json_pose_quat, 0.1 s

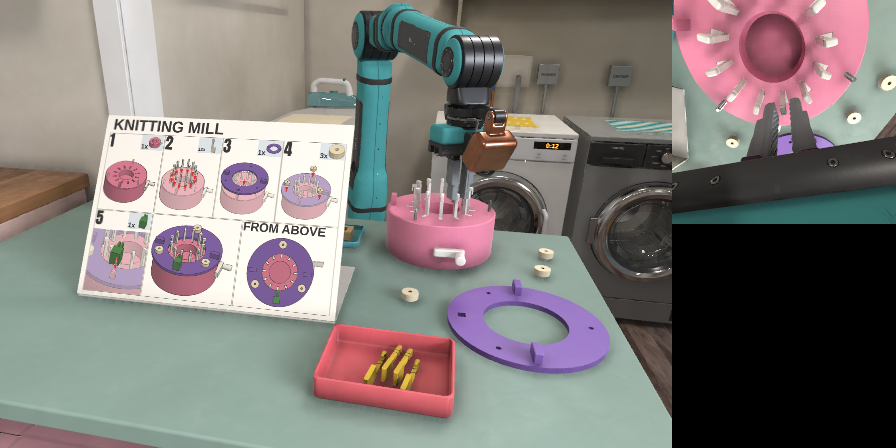R 596 244 133, 0 -1 -100, -51 86 0, 14. Camera 1497 212 399, -92 -20 -35, -21 98 1
{"arm": {"position": [0.596, 0.244, 0.133], "rotation": [0.002, 0.265, -0.964, 0.003], "gripper": 0.014}}

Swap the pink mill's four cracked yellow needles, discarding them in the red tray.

{"arm": {"position": [0.598, 0.245, 0.154], "rotation": [-0.001, 0.265, -0.964, -0.002], "gripper": 0.026}}
